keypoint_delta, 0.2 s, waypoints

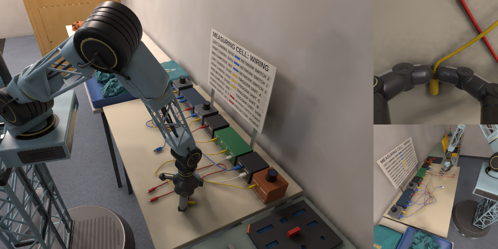R 5 904 644, 1 100 0, 20 0 98, 3, tips 0 -16 158, 30 126 156, 0 10 160, -30 122 159. Base. Camera 909, 1 62 79, 100 -1 0

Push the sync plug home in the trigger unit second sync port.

R500500500501501504499501495t500505500i500499501m500495500r500502497 B500500500
